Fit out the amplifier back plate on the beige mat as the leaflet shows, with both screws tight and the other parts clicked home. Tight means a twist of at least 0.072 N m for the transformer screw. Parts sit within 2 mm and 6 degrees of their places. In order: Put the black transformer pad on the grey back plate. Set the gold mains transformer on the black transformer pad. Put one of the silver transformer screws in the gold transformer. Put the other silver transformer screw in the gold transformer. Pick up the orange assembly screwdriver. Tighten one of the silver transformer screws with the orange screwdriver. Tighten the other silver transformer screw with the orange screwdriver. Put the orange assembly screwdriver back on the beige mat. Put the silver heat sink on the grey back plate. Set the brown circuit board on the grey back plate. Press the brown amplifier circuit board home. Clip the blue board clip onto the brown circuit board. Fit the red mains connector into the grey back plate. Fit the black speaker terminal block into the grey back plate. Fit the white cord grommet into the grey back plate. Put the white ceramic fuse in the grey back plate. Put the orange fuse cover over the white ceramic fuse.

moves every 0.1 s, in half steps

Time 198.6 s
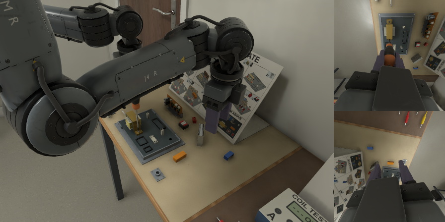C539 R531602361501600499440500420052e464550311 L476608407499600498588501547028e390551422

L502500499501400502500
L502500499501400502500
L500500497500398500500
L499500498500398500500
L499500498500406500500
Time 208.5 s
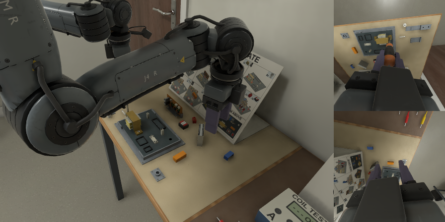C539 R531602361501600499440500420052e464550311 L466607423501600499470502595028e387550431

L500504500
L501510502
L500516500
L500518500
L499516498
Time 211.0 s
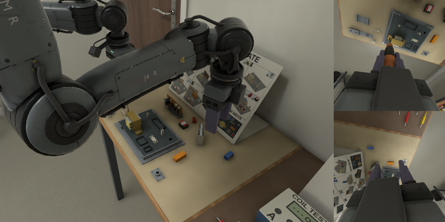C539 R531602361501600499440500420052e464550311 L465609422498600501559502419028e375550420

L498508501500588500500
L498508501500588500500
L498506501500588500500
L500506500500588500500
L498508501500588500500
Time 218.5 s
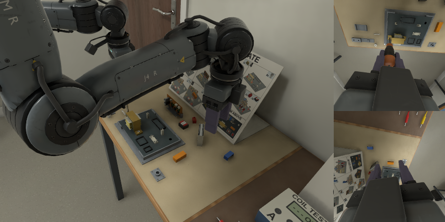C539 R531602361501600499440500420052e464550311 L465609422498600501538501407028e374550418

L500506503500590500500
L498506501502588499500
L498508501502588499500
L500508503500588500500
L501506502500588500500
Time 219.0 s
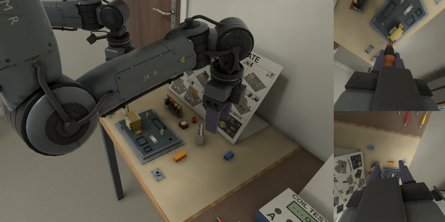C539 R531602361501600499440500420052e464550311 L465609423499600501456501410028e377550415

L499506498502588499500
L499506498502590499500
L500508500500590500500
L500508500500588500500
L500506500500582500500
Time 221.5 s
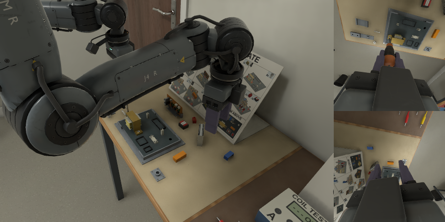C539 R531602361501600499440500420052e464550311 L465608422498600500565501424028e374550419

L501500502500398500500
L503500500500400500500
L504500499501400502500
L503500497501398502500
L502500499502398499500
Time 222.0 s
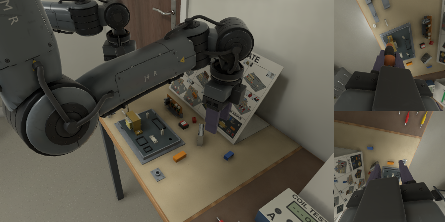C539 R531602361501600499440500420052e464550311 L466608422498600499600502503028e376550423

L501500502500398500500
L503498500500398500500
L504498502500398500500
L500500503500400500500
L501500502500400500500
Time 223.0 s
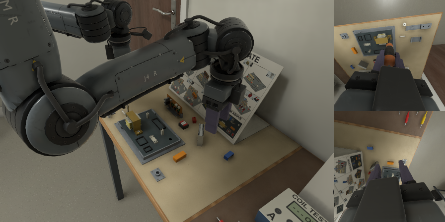C539 R531602361501600499440500420052e464550311 L466608424501600499471501596028e386550429

hold
L500500500500500500500
hold
L500506500
L500512500
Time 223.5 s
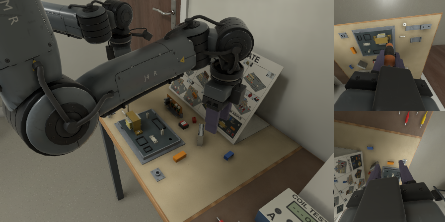C539 R531602361501600499440500420052e464550311 L466609424501600499470501595028e387550429

L499512498
L498512501
L497512503500504500500
L497510503500510500500
L497506500501520502500
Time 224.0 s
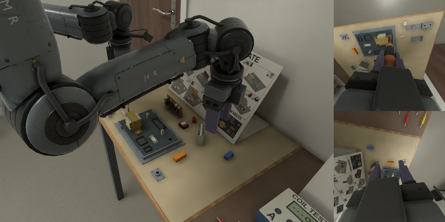C539 R531602361501600499440500420052e464550312 L467609424501600498476502597028e386551426

L497506500501534502500
L496506498503558500500
L495506497503578500500
L497506500501586502500
L496506501501588502500
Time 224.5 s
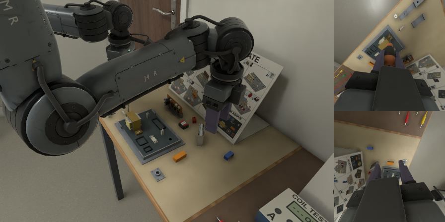C539 R531602361501600499440500420052e464550311 L467609423500600497539502592028e382551424

L496508501501588502500
L496508501503590500500
L496508501503590500500
L496506501503588500500
L497506503503588500500
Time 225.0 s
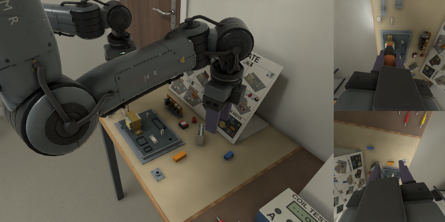C539 R531602361501600499440500420052e464550312 L467609422499600498595502532028e378551422

L495506504502588499500
L497508505502588499500
L497508503504588499500
L498506501504588499500
L498506504502590499500
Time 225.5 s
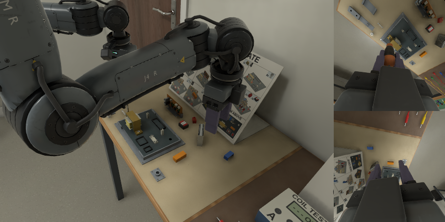C539 R531602361501600499440500420052e464550312 L466609422498600499587501451028e375550420

L498506504502588499500
L498506504502588499500
L498506504502588499500
L498506501503588497500
L500506503502590499500
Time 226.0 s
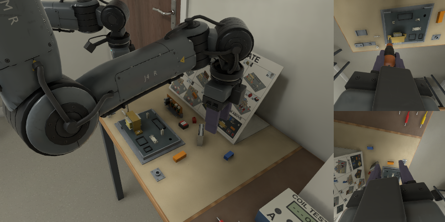C539 R531602361501600499440500420052e464550311 L465609422498600500522501402028e375550417

L500506503502588499500
L501506502502588499500
L501506502502588499500
L501508502502590499500
L501506502502590499500
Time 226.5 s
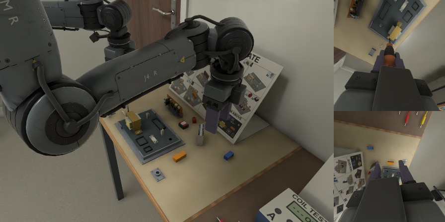C539 R531602361501600499440500420052e464550311 L465609423499600501441500419028e378550415

L500506500502588499500
L500506500502588499500
L501506502500588500500
L501506502500582500500
L500506500502552499500
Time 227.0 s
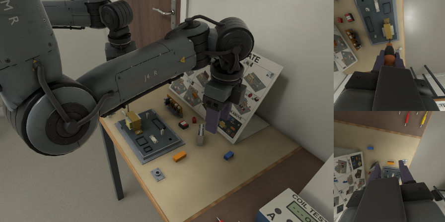C539 R531602361501600499440500420052e464550311 L465609423501600501401501483028e382551413

hold
hold
hold
L500500500500494500500
L498494501500486500500
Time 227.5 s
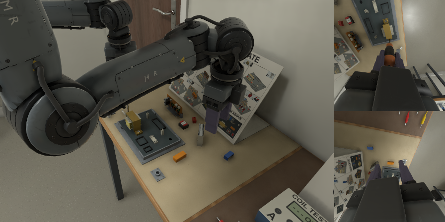C539 R531602361501600499440500420052e464550311 L465609423501600501401501484028e382551414

L498490501500482500500
L500490500500476500500
L500494500500446500500
L498496501500414500500
L496498498502402499500
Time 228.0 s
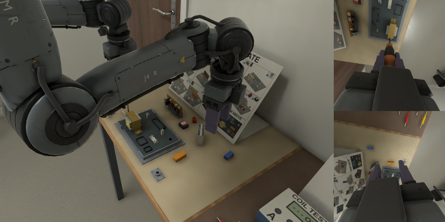C539 R531602361501600499440500420052e464550311 L465608423500600501418501443028e380550413

L496500498502398499500
L497500500500398500500
L500500497500400500500
L499500496500398500500
L499500498500398500500
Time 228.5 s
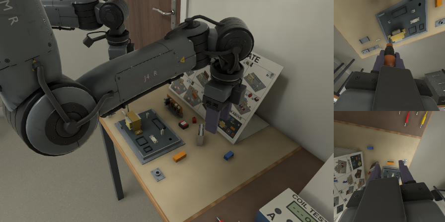C539 R531602361501600499440500420052e464550311 L465608422499600501512502401028e375550417

L500500497500400500500
L503500497500400500500
L503500500500398500500
L501500502500398500500
L502500499502398499500
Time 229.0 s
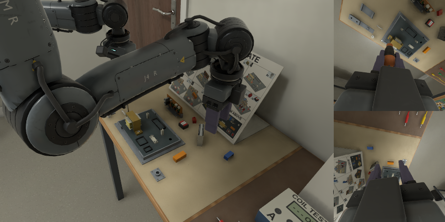C539 R531602361501600499440500420052e464550311 L466608422498600500585502447028e375550420

L503500497502398499500
L503500500500400500500
L503500500500400500500
L502500499500398500500
L502498499500398500500
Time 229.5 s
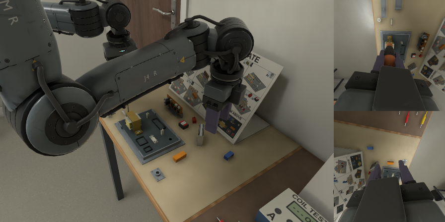C539 R531602361501600499440500420052e464550311 L466608422499600499591501541028e378550424

L503498500500398500500
L503500503500398500500
L500500503500400500500
L498500501500400500500
L501500502501398502500
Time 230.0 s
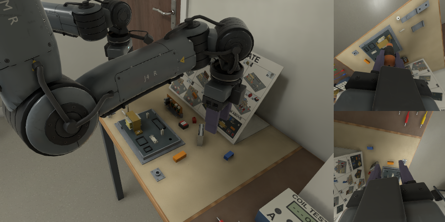C539 R531602361501600499440500420052e464550311 L466608423501600498506501600028e383551427

L501500502501406502500
L501500504500442500500
hold
L499500498
L500500500500500500500
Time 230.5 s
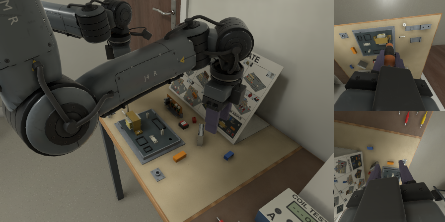C539 R531602361501600499440500420052e464550311 L466608424501600499470501595028e386550430

hold
L500506500
L502510499
L500512497
L500514500500502500500
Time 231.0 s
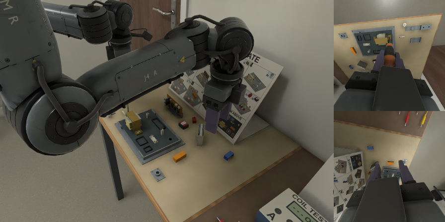C539 R531602361501600500440500420052e464550312 L466609424500600499470501595028e387550428

L500512500500504500500
L497510497502510499500
L496508498500522497500
L496506498500536497500
L499504498500558500500
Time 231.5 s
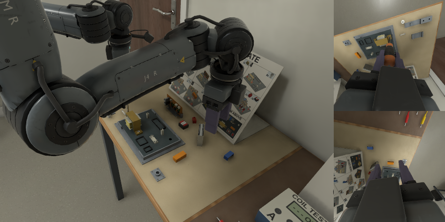C539 R531602361501600499440500420052e464550312 L466609424501600499492501600028e385551427

L497504497500578500500
L497506497500586500500
L496506498500588500500
L496506498500588500500
L494506500500588500500
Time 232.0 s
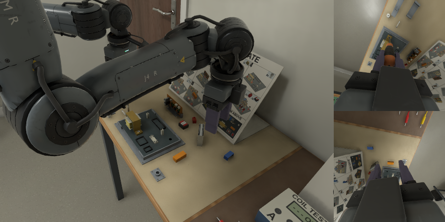C539 R531602361501600499440500420052e464550311 L467609423500600498567501574028e380551424

L496506498501588502500
L496508501501588502500
L496508501501590502500
L496508501501590502500
L494508502501588502500
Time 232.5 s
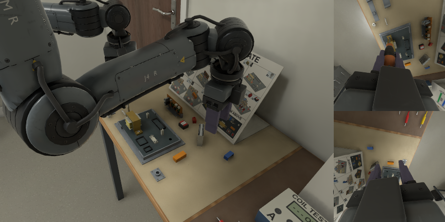C539 R531602361501600499440500420052e464550312 L467609422499600498600501507028e377550421

L494506502503588500500
L494508502503588500500
L495508504503588500500
L497508503504588502500
L497506503504588502500
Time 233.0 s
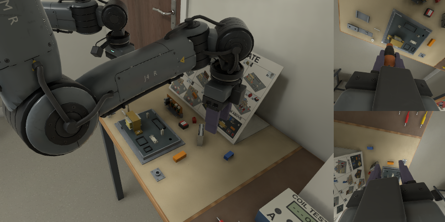C539 R531602361501600499440500420052e464550312 L466609421499600499572501431028e375550419

L497506505503588500500
L497508505503588500500
L498508504503590500500
L500508506503590500500
L500506506503588500500
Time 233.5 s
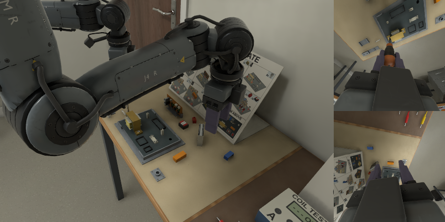C539 R531602361501600499440500420052e464550311 L465609422499600500488500401028e376550416

L501506504503588500500
L500506503504588499500
L498506504503588497500
L501506504502588499500
L501506504502588499500
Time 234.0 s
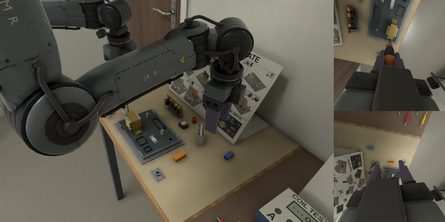C539 R531602361501600499440500420052e464550311 L465609423500600500418500443028e379550413

L500506503503590497500
L501506502503582497500
L501506504502550499500
hold
L498506501503504497500
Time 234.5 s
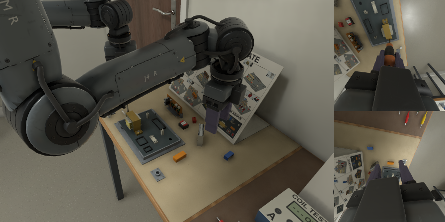C539 R531602361501600499440500420052e464550311 L465609423501600500401501487028e382551412

hold
hold
L500500503502492499500
L498494501502484499500
L500490500503482500500
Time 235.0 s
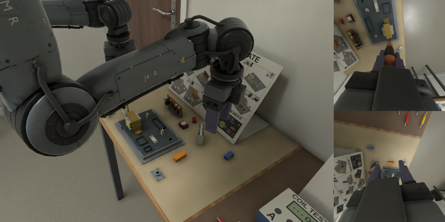C539 R531602361501600499440500420052e464550311 L464608423501600501402501479028e381551412

L500492500500478500500
L500496500500448500500
L497498500500418500500
L497500500500406500500
L499500498500404500500
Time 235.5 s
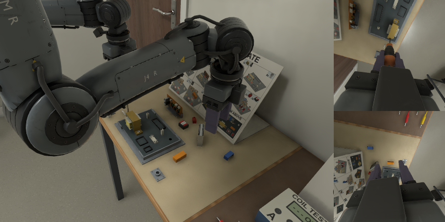C539 R531602361501600499440500420052e464550311 L464607423500600502435501424028e378550413

L499500498500404500500
L500500497500404500500
L497500497500404500500
L499498496502404499500
L499500496502404499500
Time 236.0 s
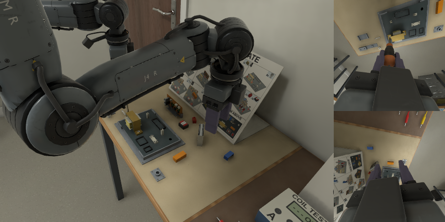C539 R531602361501600499440500420052e464550311 L465607422499600502523502403028e374550417

L502500499500404500500
L503500497500404500500
L503500497500404500500
L503500497500404500500
L502498499500404500500
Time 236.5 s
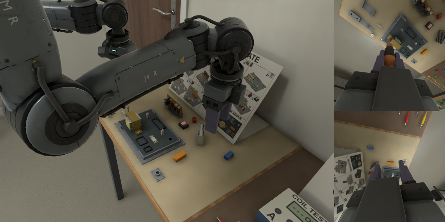C539 R531602361501600499440500420052e464550311 L466607421498600500592502461028e375550421

L502500499500404500500
L503500500500404500500
L503500500500404500500
L501500502500404500500
L501500502500404500500
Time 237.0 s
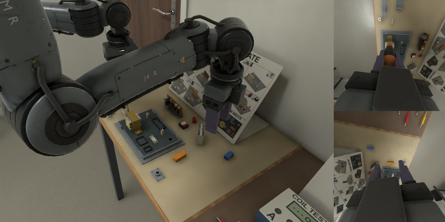C539 R531602361501600499440500420052e464550311 L466607422499600498586502551028e378550424

L506500500501404502500
L506500500501404502500
L503500503500404500500
L500500503500404500500
L500500500501412502500
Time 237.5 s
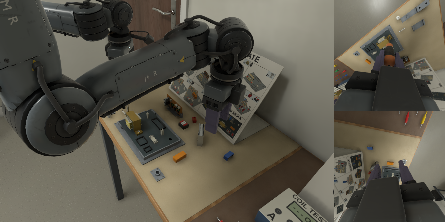C539 R531602361501600499440500420052e464550311 L466608423501600498510502599028e383551427

L501500502501446502500
L500500500500482500500
hold
hold
hold
L501502502
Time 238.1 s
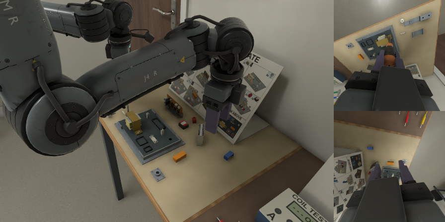C539 R531602361501600499440500420052e464550311 L466608423501600499494501600028e385551429

L501510502
L500514500
L499514498
L498514501500502500500
L498516501500506500500
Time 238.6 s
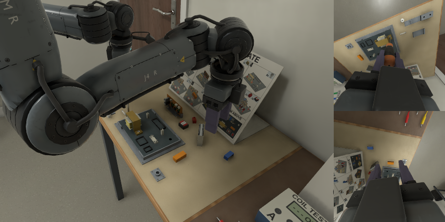C539 R531602362501600500440500420052e464550312 L467610423500600498495502600028e386551425

L496512498502514499500
L496508498502526499500
L495506497502540499500
L497506500500552500500
L497506500500560500500
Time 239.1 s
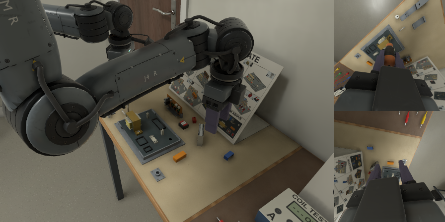C539 R531602361501600499440500420052e464550311 L467610423500600498530502595028e383551424

L499506498501562502500
L496506501500562500500
L496506501500562500500
L496506498503562500500
L496506498503562500500
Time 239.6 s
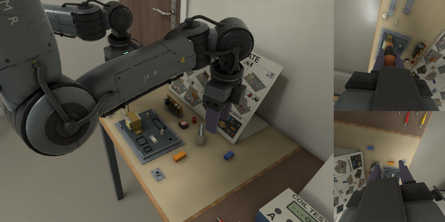C539 R531602361501600499440500420052e464550311 L467610422499600498578502562028e380551423

L497508503500560500500
L497508503500560500500
L497506500503562500500
L496506501502562499500
L496506501502562499500
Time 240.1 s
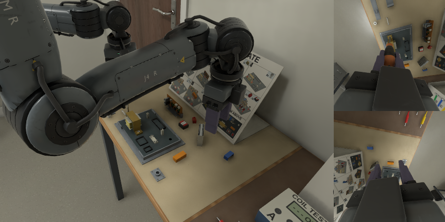C539 R531602361501600499440500420052e464550312 L466610422498600498600502509028e377550421

L496508501502562499500
L497506503502562499500
L497506503502562499500
L497508503502562499500
L500506500503562500500
